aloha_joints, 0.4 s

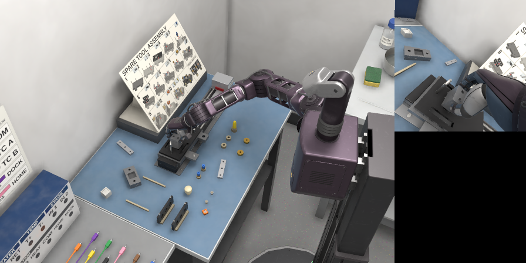R joints 55 48 -70 98 32 -70 71, 559 -221 958, 2 1 -100, 96 -28 1, 31, tips 12 19 104, 18 62 105, 4 62 105, -10 57 102, -23 58 91. Torso joints 774. Base. Camera 199 943 2391, 15 -64 -75, -98 -21 -2
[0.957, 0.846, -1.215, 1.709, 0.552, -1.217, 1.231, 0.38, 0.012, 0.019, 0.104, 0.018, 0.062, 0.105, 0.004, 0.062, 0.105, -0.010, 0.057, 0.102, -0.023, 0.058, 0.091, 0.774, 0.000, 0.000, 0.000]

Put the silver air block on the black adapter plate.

[0.950, 0.842, -1.216, 1.699, 0.545, -1.208, 1.231, 0.20, 0.016, 0.040, 0.098, 0.017, 0.048, 0.102, 0.003, 0.055, 0.103, -0.010, 0.056, 0.102, -0.023, 0.057, 0.091, 0.774, 0.000, 0.000, 0.000]
